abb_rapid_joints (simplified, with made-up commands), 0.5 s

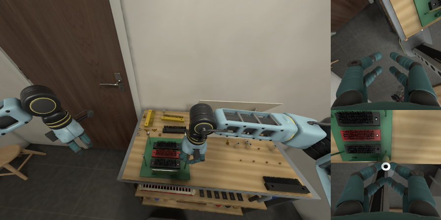R joints 89 37 -88 124 -90 91 -4, 352 -76 188, 0 1 -100, 1 -100 -1, 12, tips 18 -14 131, 19 14 130, -19 6 128, -19 -7 128. L joints 79 92 -69 129 96 -97 96, 347 348 233, 0 0 -100, -53 -85 0, 16, tips 19 16 131, 19 -16 131, -19 -16 131, -19 16 131. Torso joints 679. Base. Head 4 41. Camera 137 7 627, 75 5 -66, 7 -100 0
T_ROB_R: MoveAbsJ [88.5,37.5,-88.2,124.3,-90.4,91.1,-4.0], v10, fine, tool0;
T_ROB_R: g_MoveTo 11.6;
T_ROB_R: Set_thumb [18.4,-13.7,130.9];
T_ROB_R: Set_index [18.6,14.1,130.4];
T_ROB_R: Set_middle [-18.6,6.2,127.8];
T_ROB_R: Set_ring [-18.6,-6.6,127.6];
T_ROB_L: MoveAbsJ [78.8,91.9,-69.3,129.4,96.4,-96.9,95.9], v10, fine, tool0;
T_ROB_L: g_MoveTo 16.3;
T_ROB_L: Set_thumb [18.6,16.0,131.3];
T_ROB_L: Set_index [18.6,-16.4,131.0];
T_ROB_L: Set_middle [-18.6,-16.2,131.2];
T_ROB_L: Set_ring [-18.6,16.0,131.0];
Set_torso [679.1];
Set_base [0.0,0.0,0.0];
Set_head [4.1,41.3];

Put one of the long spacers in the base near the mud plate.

T_ROB_R: MoveAbsJ [81.7,37.0,-95.0,122.3,-100.9,84.8,-4.7], v150, fine, tool0;
T_ROB_R: g_MoveTo 0.0;
T_ROB_R: Set_thumb [18.4,-6.0,128.6];
T_ROB_R: Set_index [18.6,1.1,125.4];
T_ROB_R: Set_middle [-18.6,2.4,126.0];
T_ROB_R: Set_ring [-18.6,-2.9,125.8];
T_ROB_L: MoveAbsJ [78.8,91.8,-69.3,129.3,96.4,-97.0,95.9], v10, fine, tool0;
T_ROB_L: Set_thumb [18.6,16.8,130.6];
T_ROB_L: Set_index [18.6,-16.5,131.0];
T_ROB_L: Set_middle [-18.6,-16.4,131.2];
T_ROB_L: Set_ring [-18.6,16.9,131.4];
Set_base [0.0,-0.1,0.0];
